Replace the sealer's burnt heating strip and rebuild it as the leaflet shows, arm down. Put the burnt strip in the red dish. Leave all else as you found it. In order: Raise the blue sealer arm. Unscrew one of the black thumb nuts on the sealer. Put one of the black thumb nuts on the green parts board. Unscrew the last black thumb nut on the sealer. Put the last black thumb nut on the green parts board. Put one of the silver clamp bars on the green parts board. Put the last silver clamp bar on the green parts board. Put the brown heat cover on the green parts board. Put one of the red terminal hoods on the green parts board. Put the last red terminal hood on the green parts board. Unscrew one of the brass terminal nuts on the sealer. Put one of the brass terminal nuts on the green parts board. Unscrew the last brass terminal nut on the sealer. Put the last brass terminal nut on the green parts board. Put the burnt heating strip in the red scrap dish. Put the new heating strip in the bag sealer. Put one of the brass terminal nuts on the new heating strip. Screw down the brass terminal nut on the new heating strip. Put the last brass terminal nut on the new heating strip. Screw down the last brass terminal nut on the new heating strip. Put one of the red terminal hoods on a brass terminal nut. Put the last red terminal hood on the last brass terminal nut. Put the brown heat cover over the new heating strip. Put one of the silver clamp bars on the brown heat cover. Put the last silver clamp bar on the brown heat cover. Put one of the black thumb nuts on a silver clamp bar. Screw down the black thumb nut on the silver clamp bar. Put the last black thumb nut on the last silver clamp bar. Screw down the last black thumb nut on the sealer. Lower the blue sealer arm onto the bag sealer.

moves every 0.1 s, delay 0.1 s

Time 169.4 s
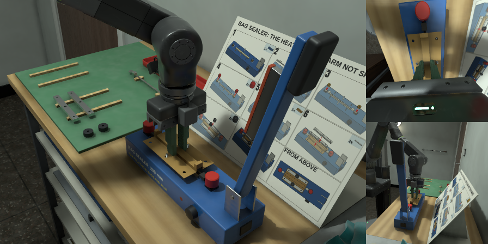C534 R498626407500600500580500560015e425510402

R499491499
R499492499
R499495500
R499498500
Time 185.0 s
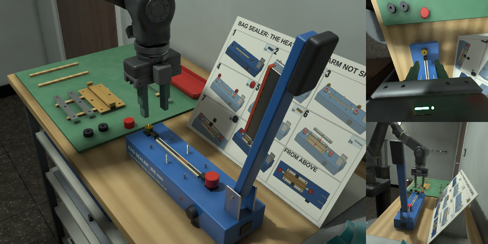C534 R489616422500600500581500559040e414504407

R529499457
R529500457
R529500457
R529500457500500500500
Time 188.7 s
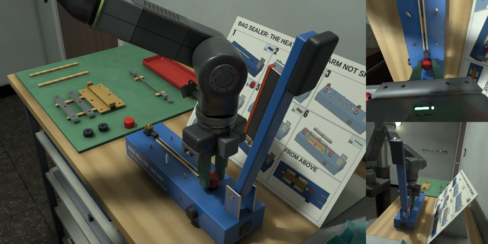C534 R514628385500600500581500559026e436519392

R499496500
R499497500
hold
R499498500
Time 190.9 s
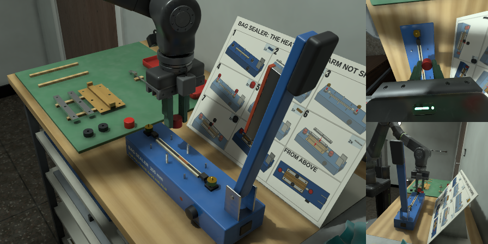C534 R495617423500600500581500559026e418507409

R476500545
R477501546
R480504547
R483508546
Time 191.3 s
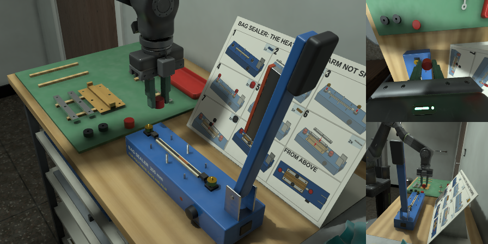C534 R485617443500600500581500559026e413507418

R486515544
R488522539
R492529526
R496532512
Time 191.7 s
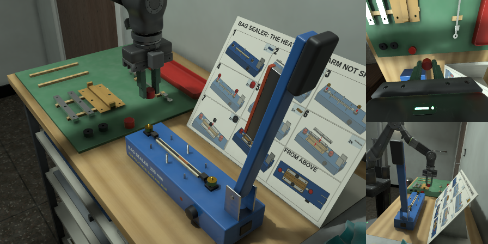C534 R480625461500600500580500559026e413512428

R498531503
R499526500
R500519499
R500511498
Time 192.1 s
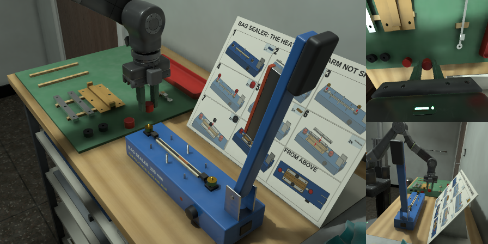C534 R479638463500600500581500559026e417518432

R499505498
hold
hold
R500499499
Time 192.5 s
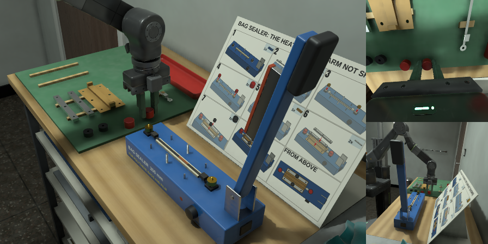C534 R479640463500600500581500559026e418518433

hold
hold
R500499498
hold
R500500498
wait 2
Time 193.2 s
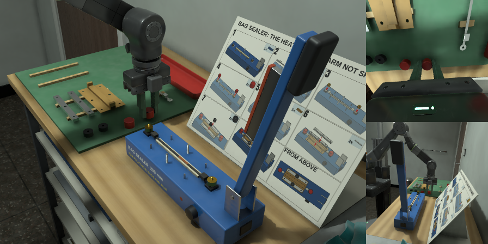C534 R479640463500600500581500559026e418518433

R500499499
hold
R500501499
R500502499
R500502499
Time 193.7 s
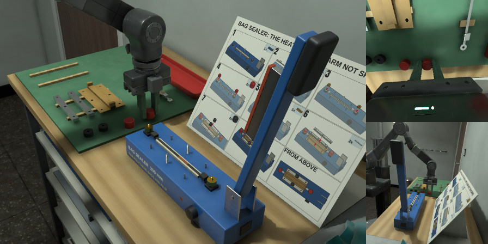C534 R479641463500600500581500559026e418518433

R500502499
R499502499
R499501499
hold
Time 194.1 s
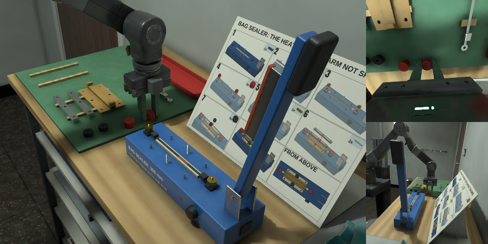C534 R479642463500600500581500559026e419519433

hold
R500500499
hold
hold
R499500499
hold
hold
hold
R500500499
hold
hold
R500501499
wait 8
R500500499500500500515
R500499499500500500514
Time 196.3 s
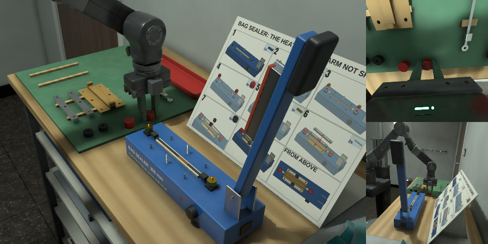C534 R480642463499600500580500559026e419519433

hold
hold
hold
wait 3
R499491499
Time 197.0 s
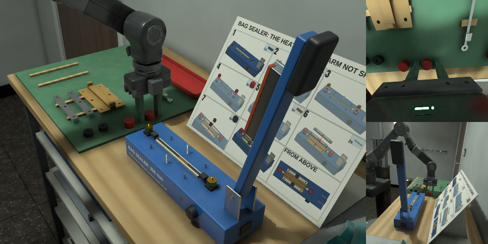C534 R480642463500600500580500559040e419519433

R499483499500500500490
R500476499
R500472499
R500463498500501500500
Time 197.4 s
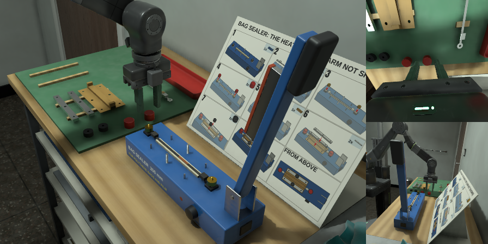C534 R480633463500600500580500559030e415515430

R499458496500503500500
R499464490500509500500
R500476485500515500500
R501487483500518500500
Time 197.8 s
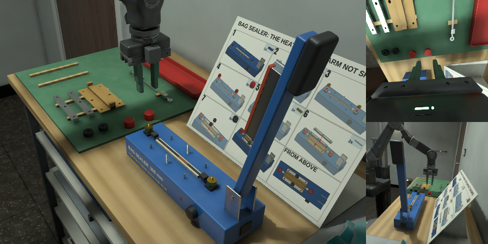C534 R480618459500600500587500549030e410508424

R501493483500519500500
R501497483500519500500
R501499482500519500500
R501500482500518500500
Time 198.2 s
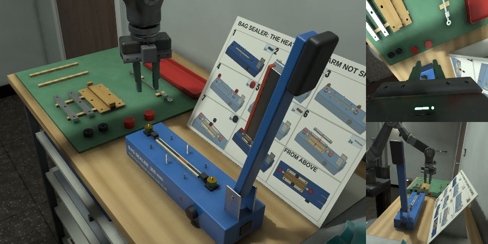C534 R480617452500600500598500522030e410506421

R501499483500518500500
R501499483500519500500
R500499482500519500500
R500499482500518500500
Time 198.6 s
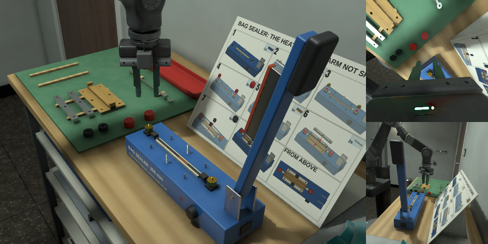C534 R481616445500600500600500494030e410504417

R501499482500518500500
R501500483500518500500
R501500483500518500500
R500500483500518500500
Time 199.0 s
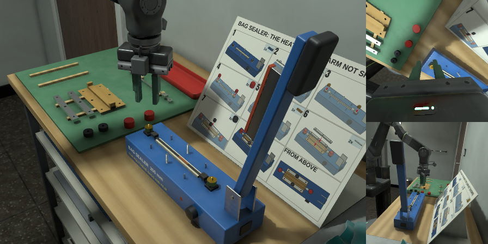C534 R481617438500600500595500468030e410503414

R500501483500519500500
R501503483500518500500
R501506484500517499500
R500514487500513499500
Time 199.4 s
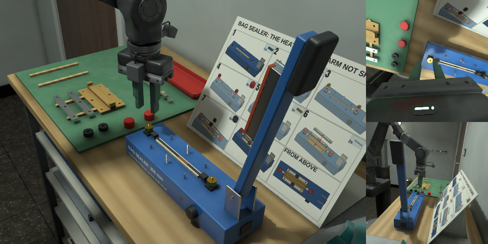C534 R482618431500600501583500444030e411503411

R500520491500508500500
R500521496500504500500
R499517499
R499509500
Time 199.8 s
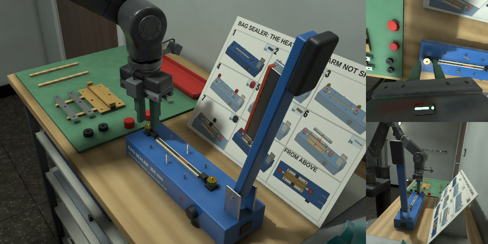C534 R482627429500600501578500437030e415505412

hold
hold
R499499499
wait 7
R500500500
R500501500
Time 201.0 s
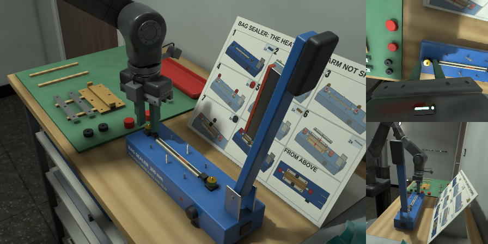C534 R482627429500600501578500438030e415506412

R500501500
R500501500
R500500500499500501470
hold
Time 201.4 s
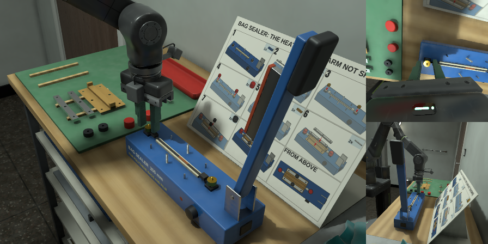C534 R482628429500600500578500437030e416506413

R500500499500500500500
hold
hold
hold
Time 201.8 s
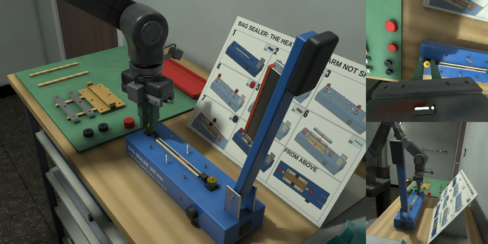C534 R482628429500600500578500437017e416506413

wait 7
R500499499
R500498499500498500500
R500498499500490500500
R500498499500479500500
R500498499500464500500
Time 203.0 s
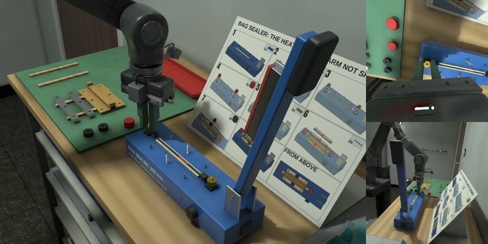C534 R482628429500600500587500450017e416506413

R500498499500452500500
R500498499500446500500
R500498499501445500500
R500498499501445500500
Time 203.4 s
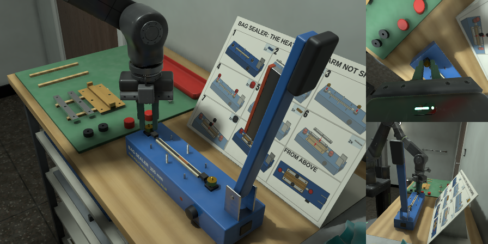C534 R482628430500600500598500522017e416506413

R500498499500445500500
R500498499500445500500
R500498499500445500500
R500498499500445499500
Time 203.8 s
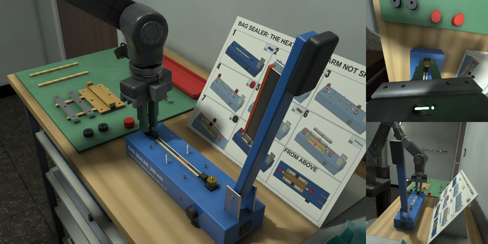C534 R482628430499600500552500586017e416506413

R500498499500445499500
R500498500500445500500
R500498500500445500500
R500498500500445500500
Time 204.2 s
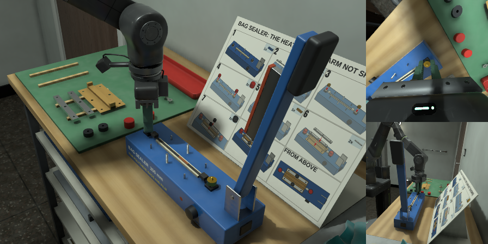C534 R482628429500600500473500596017e416506413

R500498500501446500500
R501498500501446500500
R501498500501445500500
R500498500501445499500
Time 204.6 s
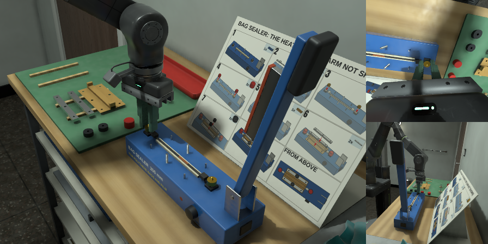C534 R482628429499600500412500547017e416506413

R500498500501446499500
R500498500500446500500
R500498500500445500500
R500498500500445500500
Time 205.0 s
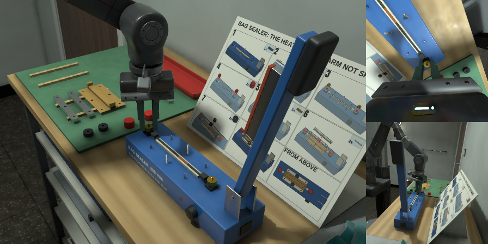C534 R482628429500600500405500469017e416506413

R500498500501446500500
R500498500501446500500
R500498500500445500500
R499498500500445499500
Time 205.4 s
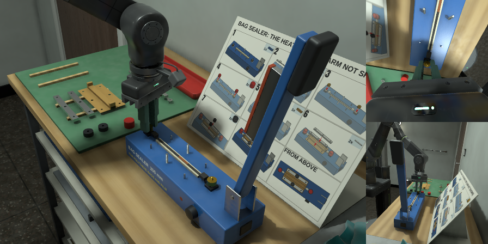C534 R482628429500600500457500410017e416506413

R499498500501448500500
R499498500500460500500
R499498500500474500500
R499499500500486500500
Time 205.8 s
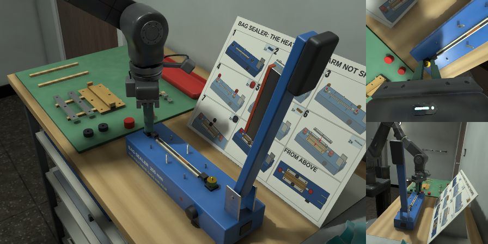C534 R482628429500600500515500401017e416506413

R499499500500493500500
hold
hold
hold
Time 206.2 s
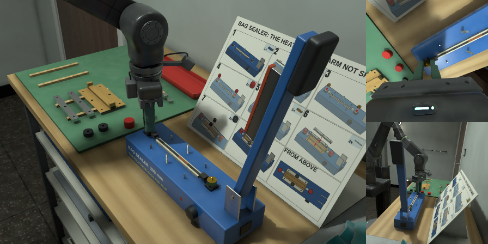C534 R482628429500600500522500402017e416506413

R500500499500500500514
R500500499500500500512
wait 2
R499500499500502500500
R499499499500510500500
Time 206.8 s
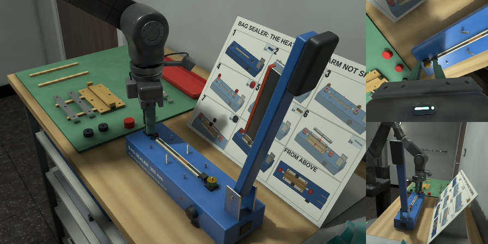C534 R482628429500600500521500402029e416507413

R499499500500520500500
R499499500500534500500
R499499499500546500500
R499499499500552499500
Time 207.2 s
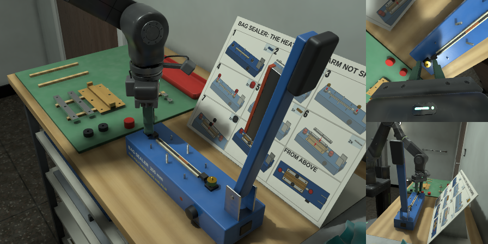C534 R482628430500600500483500401029e416506413

R499500499500552499500
R499500500500552500500
R500499499500553500500
R500499499500553500500
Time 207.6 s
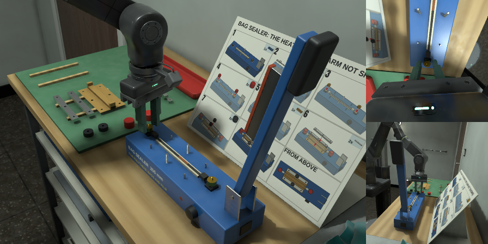C534 R482628430500600500419500441029e416506413

R499499499500552500500
R499500499500552500500
R499500500500552500500
R499499500500552500500
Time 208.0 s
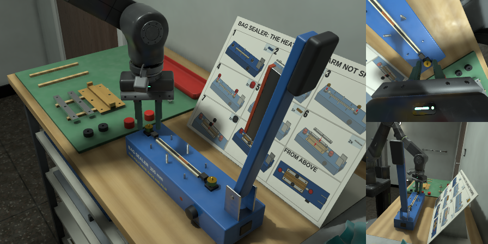C534 R482628429500600500401500515029e416506413

R500499499500553500500
R500499499500553500500
R499500499500552500500
R499499500500552500500
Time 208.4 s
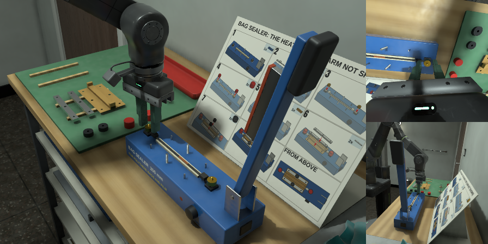C534 R482628430500600500440500580029e416506413

R499499500500552499500
R500499499500553499500
R499500499500553500500
R500500499500552500500
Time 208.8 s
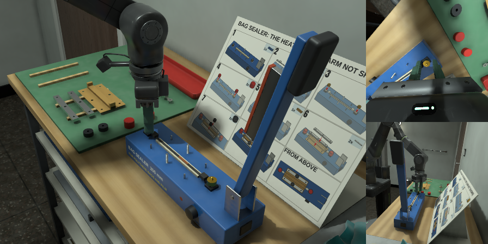C534 R482627430500600500514500599029e416506413

R500500499500552500500
R499499499501552500500
R499499499501552500500
R499499499500553500500
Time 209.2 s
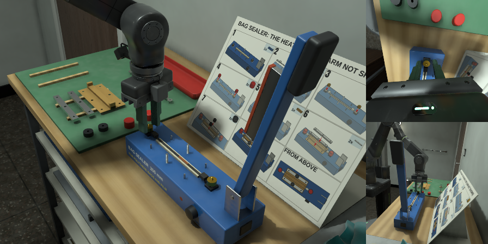C534 R482628429500600500579500561029e416506413

R499500500500553500500
R499500500500552500500
R499499499500552500500
R500499499500552500500
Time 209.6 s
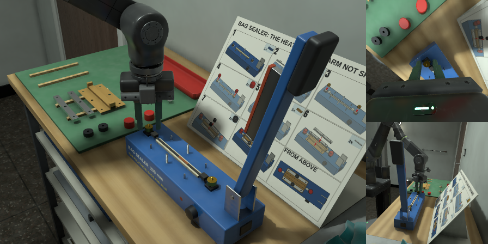C534 R482628430499600500599501488029e416506413

R500499499500550500500
R499500499500539500500
R499499499500525500500
R499499500500512500500
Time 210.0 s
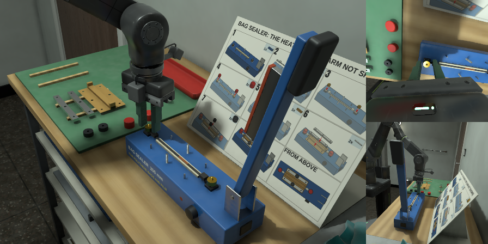C534 R482628429499600500572501431029e416506412

hold
hold
R500500499500500499471
hold
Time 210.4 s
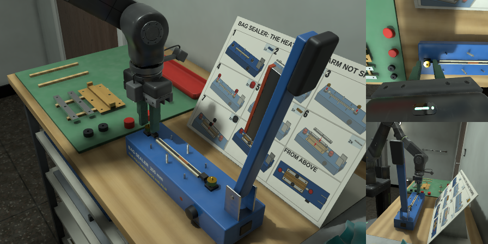C534 R482628429500600500567500426029e416506413

R499499499500500500500
hold
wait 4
R499498499
R499497499500498500500
